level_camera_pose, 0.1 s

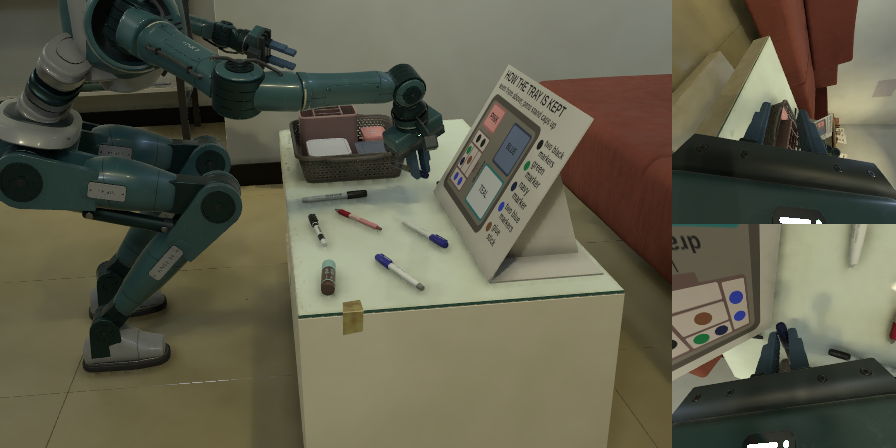R 148 503 1479, 17 90 40, -82 36 -44, 14. L -138 407 2166, 90 30 -32, 11 -86 -50, 38. Base. Camera 988, -1 38 92, 100 4 0
R537626620517590540418536456014 L466602791590530468511414450038 B500500500

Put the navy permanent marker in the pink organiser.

R534620627523588542428544447008
